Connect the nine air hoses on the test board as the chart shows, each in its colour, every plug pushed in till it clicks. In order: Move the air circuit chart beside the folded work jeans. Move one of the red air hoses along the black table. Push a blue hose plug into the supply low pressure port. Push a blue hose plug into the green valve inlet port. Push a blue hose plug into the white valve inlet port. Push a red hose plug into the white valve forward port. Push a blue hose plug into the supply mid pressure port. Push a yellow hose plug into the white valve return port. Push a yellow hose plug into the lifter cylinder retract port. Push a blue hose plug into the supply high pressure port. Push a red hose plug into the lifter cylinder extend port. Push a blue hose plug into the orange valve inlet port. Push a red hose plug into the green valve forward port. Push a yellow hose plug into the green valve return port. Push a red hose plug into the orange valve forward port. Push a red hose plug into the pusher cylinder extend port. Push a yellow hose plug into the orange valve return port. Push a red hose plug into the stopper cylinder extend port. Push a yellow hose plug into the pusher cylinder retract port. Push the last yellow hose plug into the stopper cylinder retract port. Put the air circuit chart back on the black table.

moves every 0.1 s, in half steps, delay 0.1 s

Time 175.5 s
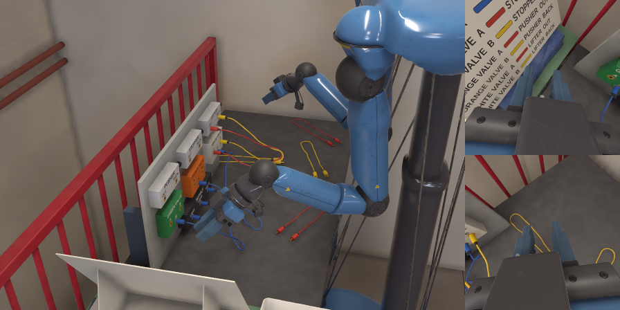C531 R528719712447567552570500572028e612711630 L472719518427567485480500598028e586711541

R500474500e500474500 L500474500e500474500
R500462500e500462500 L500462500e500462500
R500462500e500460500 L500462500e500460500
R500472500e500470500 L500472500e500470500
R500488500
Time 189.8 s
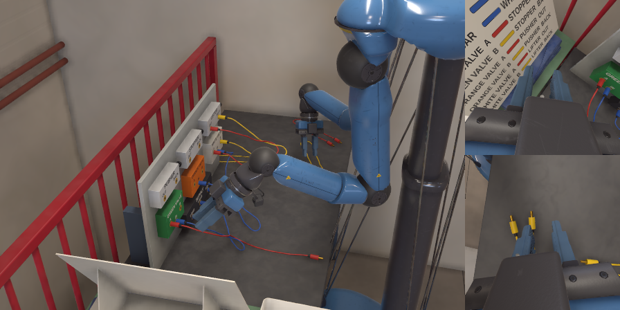C531 R567764679502591460401496486028e605703633 L472710518428567485480500598028e586702541

R511536501502498496500
R503518500
hold
R500500500500500500500
hold
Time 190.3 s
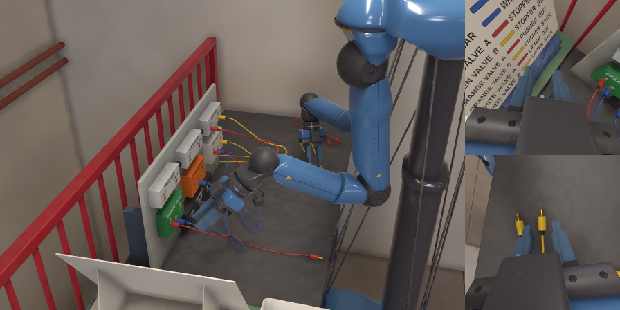C531 R571772679507591459401500484028e604704635 L472710518427567485480500598028e586702541

R500500500500502500500
R500506497500508500500
R504514495500514500500
R505516494500518500500
R505516494500518500500
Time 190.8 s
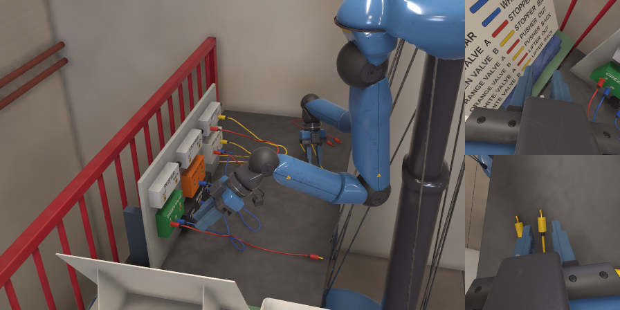C531 R571774679504591458401500490028e604704634 L472710518427567485480500598028e586702541

R503524498500512500500
R500532500
R500534500
R503530500
R501520502
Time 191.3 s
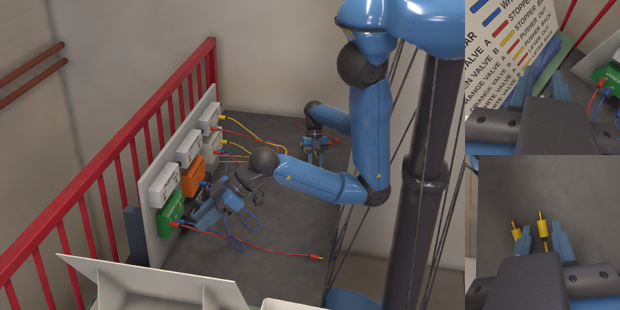C531 R572781678500591458400500499028e604704634 L472710518427567485480500598028e586702541

R498510501500500500472
R500504500
hold
hold
hold
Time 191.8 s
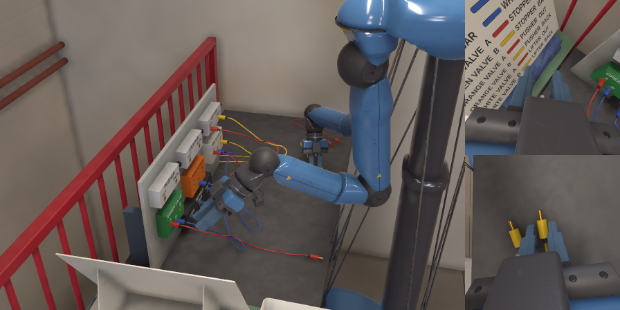C531 R572784678501591458400500499013e604704635 L472710518427567485480500598028e586702541

hold
R497502500
R497490500
R496474501
R494448502503500500500
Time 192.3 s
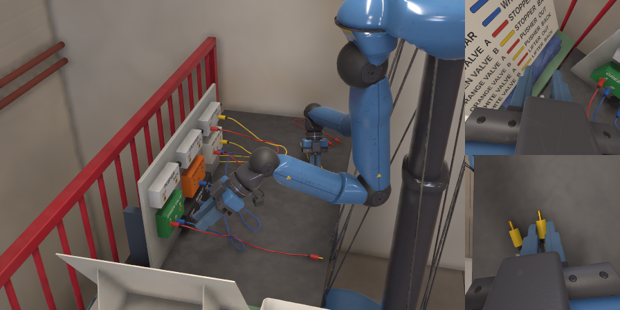C531 R571782678501591458400500499012e604704635 L472710518428567485480500598028e586702541

R487426503504502502500
R465414497508506507500
R440406493513508510500
R426400486515510513500
R421398480513512517500
